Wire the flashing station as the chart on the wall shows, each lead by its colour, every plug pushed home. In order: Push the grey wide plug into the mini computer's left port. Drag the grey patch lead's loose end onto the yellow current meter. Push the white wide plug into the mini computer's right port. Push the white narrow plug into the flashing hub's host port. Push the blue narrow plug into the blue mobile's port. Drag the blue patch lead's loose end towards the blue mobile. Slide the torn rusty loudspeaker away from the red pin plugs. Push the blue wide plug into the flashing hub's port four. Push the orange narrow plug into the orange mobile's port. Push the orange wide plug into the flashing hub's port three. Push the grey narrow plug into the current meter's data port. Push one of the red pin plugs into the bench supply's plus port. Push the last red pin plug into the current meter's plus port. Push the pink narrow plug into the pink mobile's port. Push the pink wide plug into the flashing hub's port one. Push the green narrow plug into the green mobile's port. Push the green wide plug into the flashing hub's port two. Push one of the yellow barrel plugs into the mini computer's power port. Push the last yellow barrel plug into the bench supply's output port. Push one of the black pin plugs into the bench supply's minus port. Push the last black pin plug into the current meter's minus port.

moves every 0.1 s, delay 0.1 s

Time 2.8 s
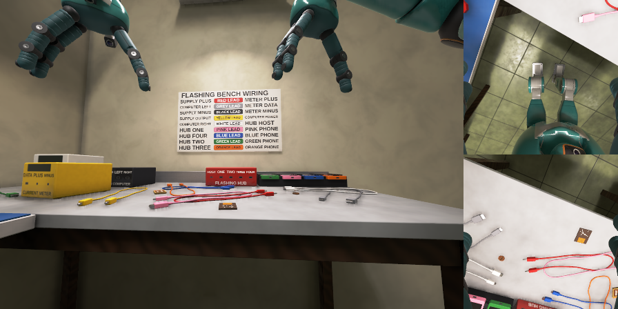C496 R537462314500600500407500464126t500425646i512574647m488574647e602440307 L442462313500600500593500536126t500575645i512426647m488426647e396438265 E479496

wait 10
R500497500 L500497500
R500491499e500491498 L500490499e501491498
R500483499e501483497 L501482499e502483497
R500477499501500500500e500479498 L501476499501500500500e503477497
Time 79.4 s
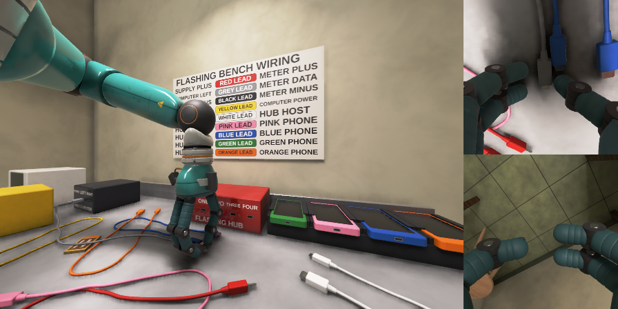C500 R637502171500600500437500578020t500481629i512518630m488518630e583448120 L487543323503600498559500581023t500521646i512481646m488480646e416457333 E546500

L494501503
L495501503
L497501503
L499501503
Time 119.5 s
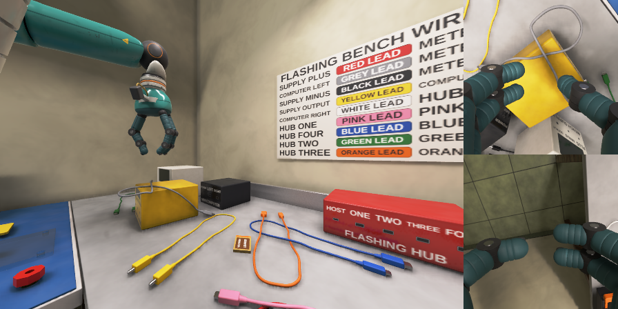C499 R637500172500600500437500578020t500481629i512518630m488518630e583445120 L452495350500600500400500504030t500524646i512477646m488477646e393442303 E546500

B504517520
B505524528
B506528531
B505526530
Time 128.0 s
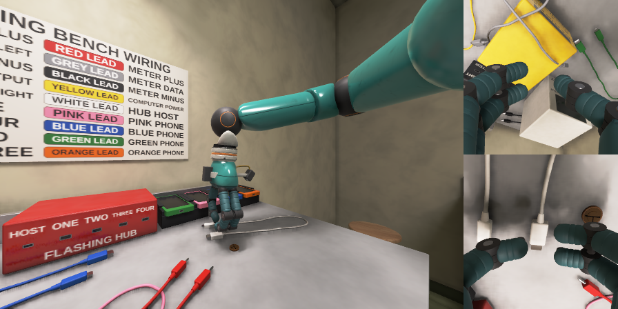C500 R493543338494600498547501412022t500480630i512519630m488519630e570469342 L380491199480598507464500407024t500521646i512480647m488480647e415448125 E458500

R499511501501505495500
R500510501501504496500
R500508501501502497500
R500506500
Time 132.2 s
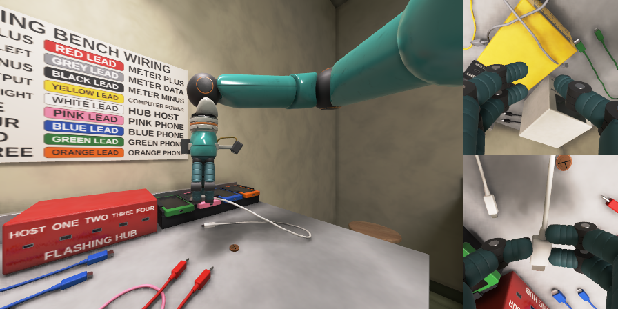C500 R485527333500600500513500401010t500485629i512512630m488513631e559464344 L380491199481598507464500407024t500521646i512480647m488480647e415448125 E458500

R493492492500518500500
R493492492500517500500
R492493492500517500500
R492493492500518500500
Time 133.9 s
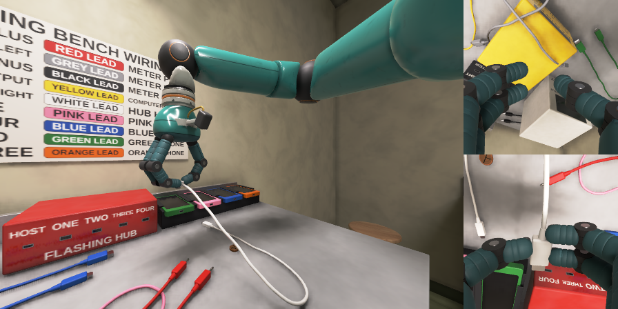C500 R475518324500600499441500419010t500485629i512512630m488513631e547460344 L380491199481598507464500407024t500521646i512480647m488480647e415448125 E458500

B500500520
B501500534
B501500547
B501501557
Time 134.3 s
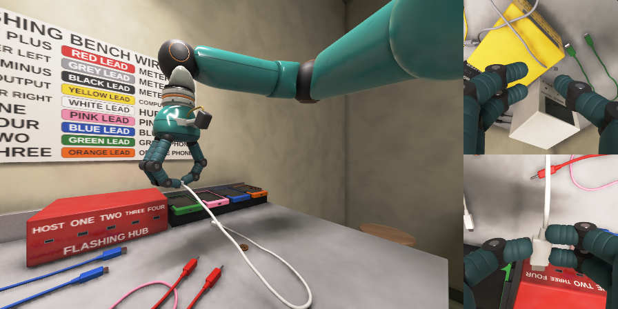C500 R470515322500600499443500418010t500485629i512512630m488513631e538458345 L378489195480598507467500406024t500521646i512480647m488480647e417446120 E458500

B501501565
B501501570
B501501572
B502501573
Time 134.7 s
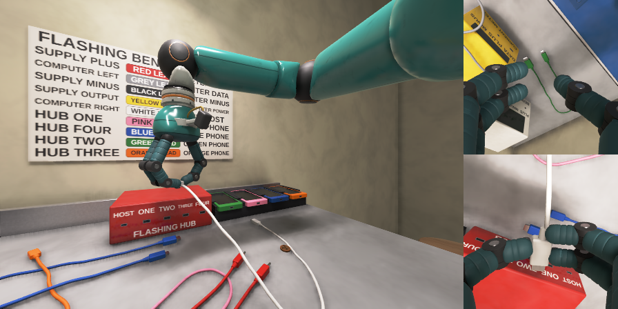C500 R472512321500600499443500418010t500485629i512512630m488513631e544454343 L380486195480598507466500406024t500521646i512480647m488480647e416442121 E458500

B502501570
B501500564
B501500555
R501500500 B501501545
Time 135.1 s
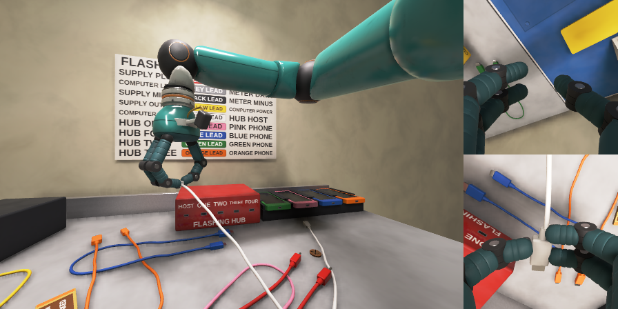C500 R470516321500600499445500417010t500485629i512512630m488513631e539459345 L382490192480598507469500405024t500521646i512480647m488480647e422447118 E458500

B500501532
B500500518
hold
hold
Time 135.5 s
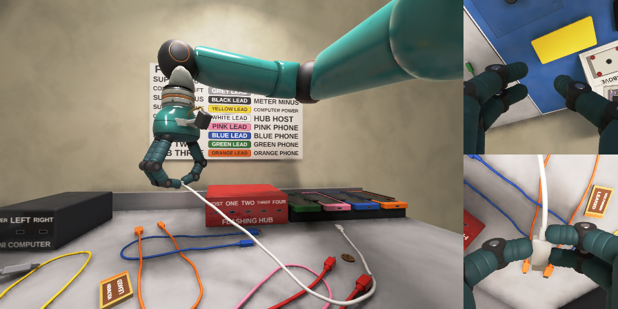C500 R473518325500600499441500419010t500485629i512512630m488513631e545461345 L378492200480598508464500407024t500521646i512480647m488480647e414449126 E458500

hold
hold
hold
hold
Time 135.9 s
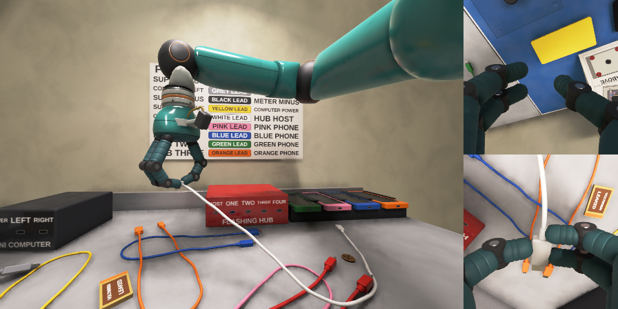C500 R473518325500600499441500419010t500485629i512512630m488513631e545461345 L378492200480598507464500407024t500521646i512480647m488480647e413449126 E458500

hold
R503496501
R506492501501501501500
R511485503503503503500
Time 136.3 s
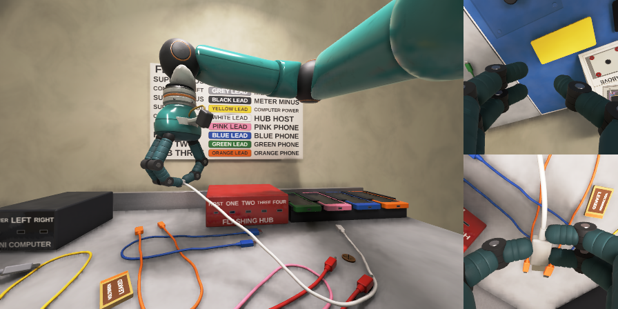C500 R474517325500600500441500419010t500485629i512512630m488513631e546460345 L378492200481598507464500407024t500521646i512480647m488480647e413449126 E458500

R516479505504504504500
R520473506504505504500
R523470507504506504500
R525470506504505505500
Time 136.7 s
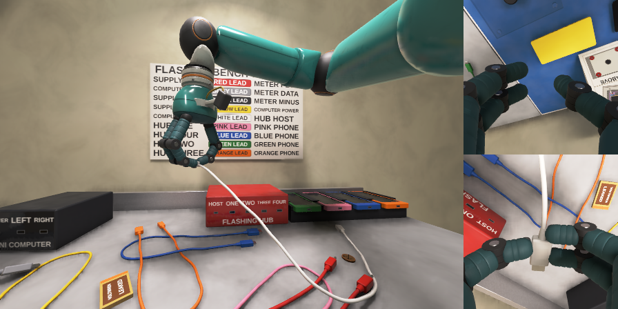C500 R481507328494600506435500424010t500485629i512512630m488513631e555456343 L378492200481598507464500407024t500521646i512480647m488480647e413449126 E458500

R526471506504505505500
R526471506505506504500
R524471506505506504500
R523470505505505505500
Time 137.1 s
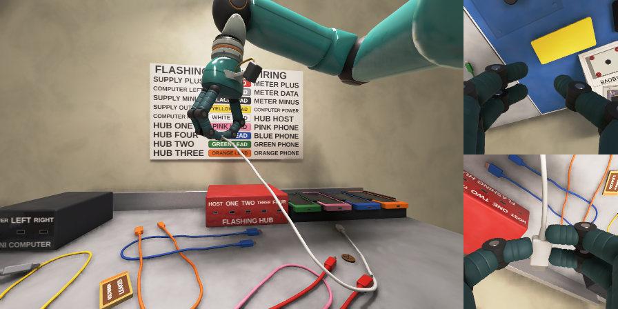C500 R492494331487598514429501430010t500485629i512512630m488513631e570452339 L378492200481598507464500407024t500521646i512480647m488480647e413449126 E458500

R521469503505505505500
R519467503506504505500
R516465504507503506500
R515463505508503506500
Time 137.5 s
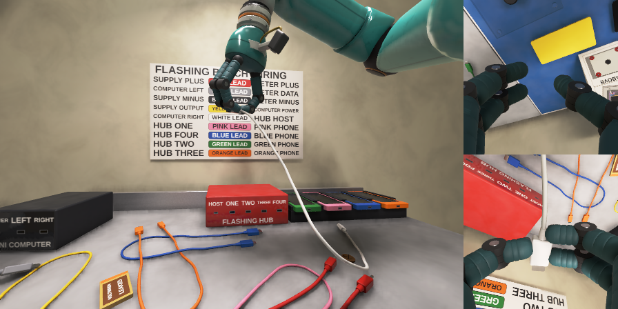C500 R501480332480595523425500434010t500485629i512512630m488513631e581449333 L378492200481598507464500407024t500521646i512480647m488480647e413449126 E458500

R514463505508503506500
R513463504508503506500
R513463504508502506500
R513464504508502506500
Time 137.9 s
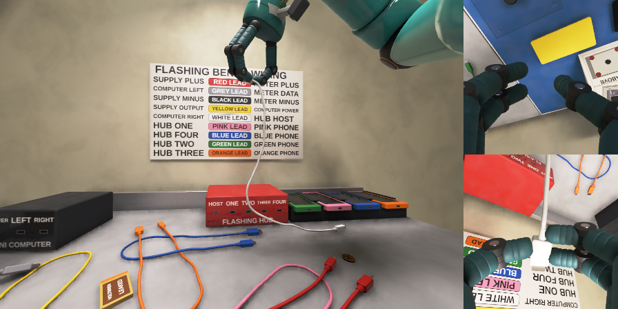C500 R508461335471588537422500438010t500485629i512512630m488513631e588448328 L378492200481598507464500407024t500521646i512480647m488480647e413449126 E458500

R513464504509503506500
R512468504508502506500
R511474503506502505500
R509481503504502503500
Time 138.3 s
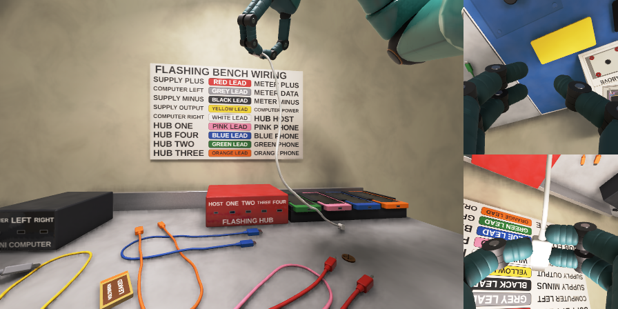C500 R513447337465581547420500441010t500485629i512512630m488513631e590447327 L378492200481598507464500407024t500521646i512480647m488480647e413449126 E458500

R505489502503501502500
hold
R501499500
hold
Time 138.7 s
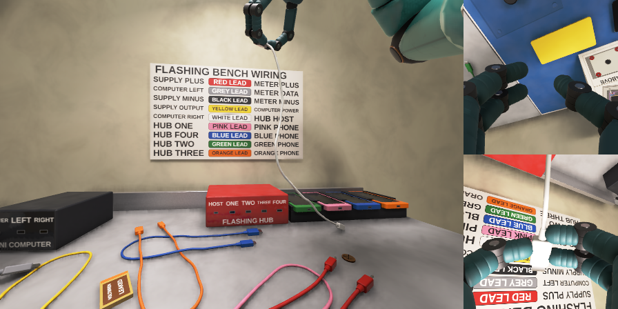C500 R515444337464579550419500441010t500485629i512512630m488513631e590447326 L378492200481598507464500407024t500521646i512480647m488480647e413449126 E458500

hold
E501500
E513500
E537500
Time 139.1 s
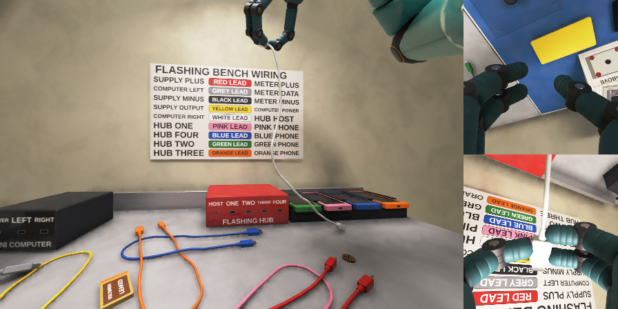C500 R515444337464579550419500441010t500485629i512512630m488513631e590447326 L378492201481598507464500407024t500521646i512480647m488480647e413449126 E459500

E559500
E566500
E550500
hold
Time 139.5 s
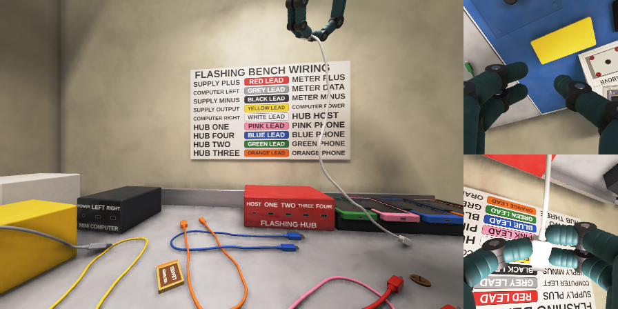C500 R538441330475579556409500459010t500485629i512512630m488513631e609443304 L376488225482598511445500416024t500521646i512480647m488480647e394445145 E471500

hold
hold
hold
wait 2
R496500499500499500500
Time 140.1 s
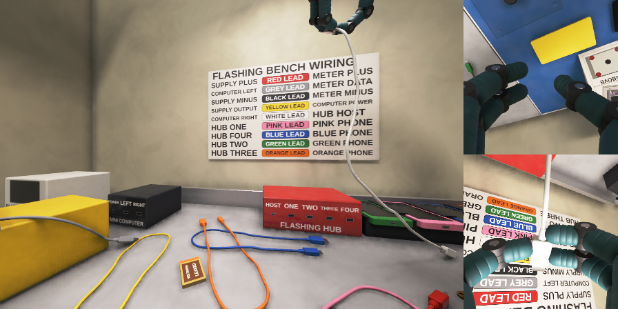C500 R549440329481579558405500468010t500485629i512512630m488513631e617443296 L377488240484598513437500422024t500521646i512480647m488480647e388445159 E475500

R490500499e496496503
R483500500500498500500
R477499500500497500500
R470498501500496500500
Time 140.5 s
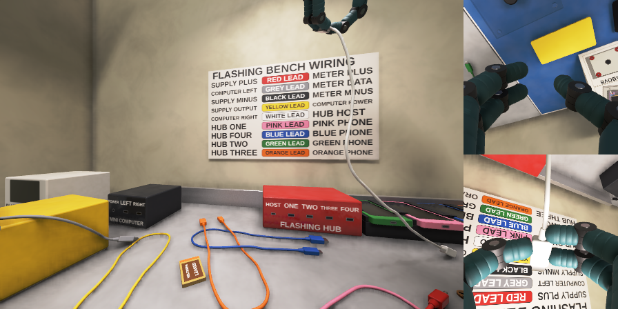C500 R543440329479579558406500466010t500485629i512512630m488513631e613440299 L377488240484598513437500422024t500521646i512480647m488480647e388445159 E475500

R466497501500496500500
R463497500500496500500
R462498500500495500500
R462498499501495501500
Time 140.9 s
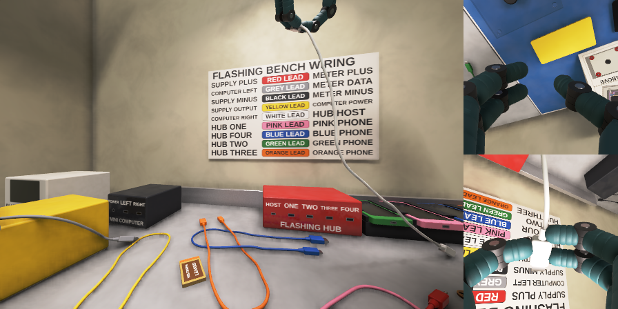C500 R530439329477579556408500461010t500485629i512512630m488513631e604436306 L377488240484598513437500422024t500521646i512480647m488480647e388445159 E475500

R463498498500496501500
R463501498500496500500
R464504499499497499500
R465508500497499499500e472491509
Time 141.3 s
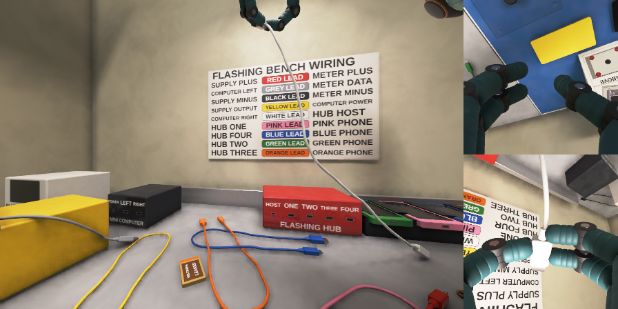C500 R513439329473579555411500455010t500485629i512512630m488513631e590432313 L377488240484598513437500422024t500521646i512480647m488480647e388445159 E475500

R466512500496501499500e475488504
R469517501495503499500e475492504
R471522503493504498500
R471525504492505497500
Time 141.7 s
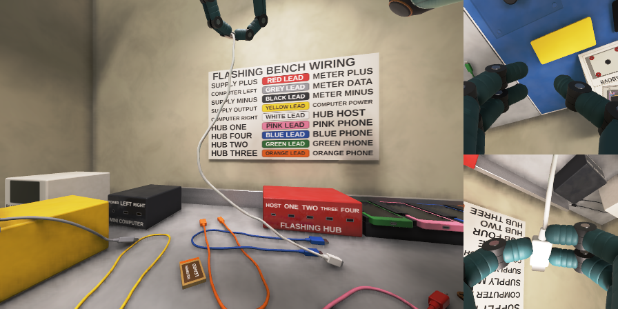C500 R498445329475583550410499457010t500485629i512512630m488513631e578428316 L377488240484598513437500422024t500521646i512480647m488480647e388445159 E475500

R471526505493505497500
R472526506493505498500
R473526506493505498500
R473526505493505497500
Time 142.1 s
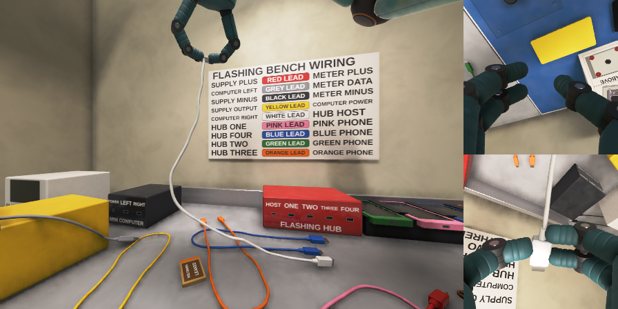C500 R486455331483589542407499464010t500485629i512512630m488513631e565430320 L377488240484598513437500422024t500521646i512480647m488480647e388445159 E475500

R472526503492505497500
R471526504492505498500e470507503
R471527506493505498500
R473528507494505498500
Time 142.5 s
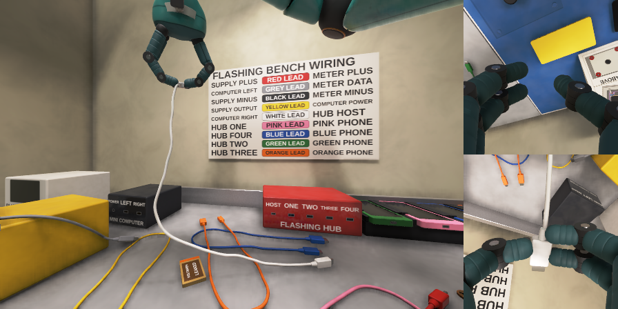C500 R474467333490594532404499472010t500485629i512512630m488513631e551433323 L377488240484598513437500422024t500521646i512480647m488480647e388445159 E475500

R475530509493506498500
R478530509493507499500
R480530508494508500500
R481531506495508500500
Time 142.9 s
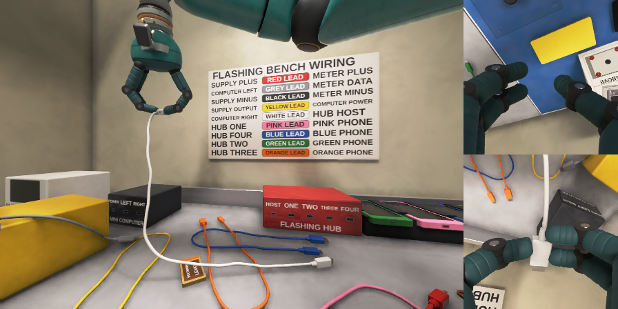C500 R463480336495597522402500481010t500485629i512512630m488513631e538440324 L377488240484598513437500422024t500521646i512480647m488480647e388445159 E475500

R482532505494508500500
R481530505494508500500
R480530506494509500500e479516497
R480531506495509500500e478515495
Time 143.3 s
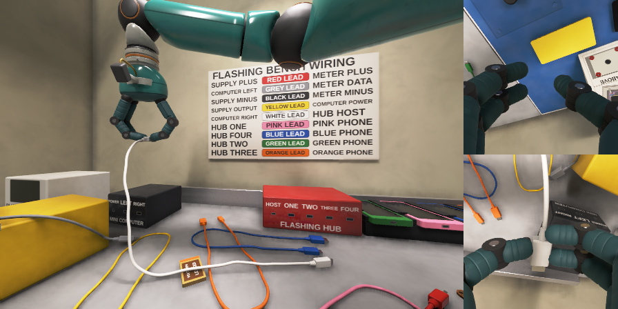C500 R454494338498599513400499493010t500485629i512512630m488513631e529448324 L377488240484598513437500422024t500521646i512480647m488480647e388445159 E475500

R480532506495508501500
R482533505495507501500
R485536505496506500500
R488530504498504500500
